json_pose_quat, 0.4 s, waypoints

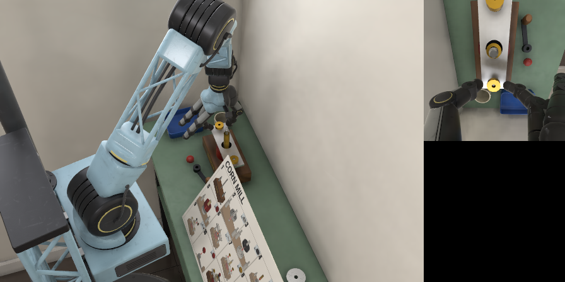R 543 277 125, 0 1 -100, -97 23 0, 42, tips 0 -36 175, 30 121 160, 0 29 177, -30 120 161. Camera -53 -772 1482, 30 56 -77, 88 -48 -1
{"arm": {"position": [0.543, 0.277, 0.125], "rotation": [0.003, -0.622, 0.783, 0.001], "gripper": 0.042, "thumb": [0.000, -0.036, 0.175], "index": [0.030, 0.121, 0.160], "middle": [0.000, 0.029, 0.177], "ring": [-0.030, 0.120, 0.161]}}

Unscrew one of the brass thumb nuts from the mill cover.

{"arm": {"position": [0.545, 0.277, 0.125], "rotation": [0.006, -0.624, 0.781, 0.000], "gripper": 0.038, "thumb": [0.000, -0.033, 0.176], "index": [0.030, 0.125, 0.156], "middle": [0.000, 0.028, 0.179], "ring": [-0.030, 0.125, 0.157]}}
